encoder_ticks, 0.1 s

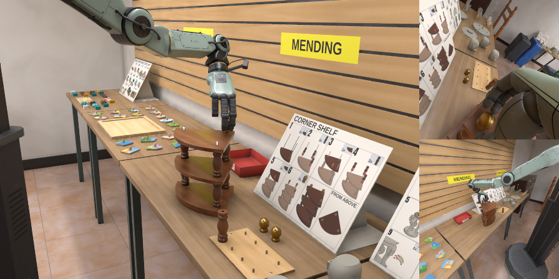R joints 36 51 33 -29 -108 127, 512 -446 250, 0 0 -100, -97 -24 0, 45, tips 19 24 148, 31 88 150, 8 88 150, -14 48 79. Torso joints 821. Base. Camera -750 -599 576, 95 16 -29, 16 -99 0
2457,2631,2423,1718,821,3495,45,19,24,148,31,88,150,8,88,150,-14,48,79,821,0,0,2048

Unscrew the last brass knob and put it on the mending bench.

2457,2631,2424,1718,821,3494,33,19,31,148,31,81,150,8,80,150,-14,49,79,821,0,0,2048
